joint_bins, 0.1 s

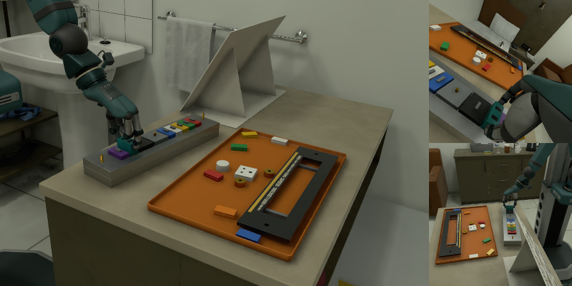R joints 86 15 135 -8 16, 118 -450 68, 16 -2 -99, -14 -99 0, 25, tips 15 18 124, 16 72 125, 6 45 62. Torso joints 559. Base. Camera -537 -1017 475, 80 43 -43, 50 -87 6

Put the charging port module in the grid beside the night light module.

128 128 128 128 128 26 128 128 128 128 128 128 128 128 128 128 128 128 128
